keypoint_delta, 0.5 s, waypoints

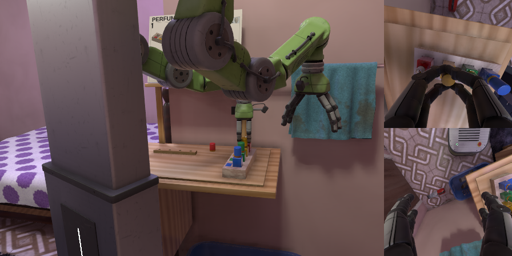R 340 234 927, 1 100 2, -76 0 65, 126, tips 18 -74 147, 18 74 147, -18 74 147, -18 -74 147. L 189 364 1216, -1 100 0, -17 -1 -99, 0, tips 19 0 143, 18 -6 148, -18 0 144, -18 6 147. Base. Camera 472, -1 24 97, 100 4 0

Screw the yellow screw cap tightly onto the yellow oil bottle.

R500500500500500500500500500t500500500i500500500m500500500r500500500 L499499500514500481490500519t499518503i500488498m500481503r500513499 B500500500
